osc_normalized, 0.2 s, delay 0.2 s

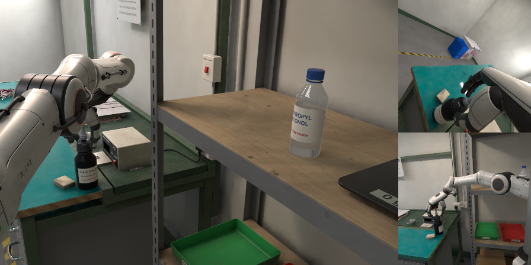R -227 798 170, -5 16 -99, -97 21 9, 58, tips 21 28 176, 33 107 178, 9 107 177, -14 57 91, -30 55 81. Camera 368 -183 625, -20 91 -36, 97 23 3

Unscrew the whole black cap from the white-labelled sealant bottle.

[0.000, 0.000, 0.000, -0.036, 0.023, -0.083, 0.15, 0.000, 0.000, 0.000, 0.000, 0.000, 0.000, 0.000, 0.000, 0.000, 0.000, 0.000, 0.000, 0.004, 0.002, 0.007]
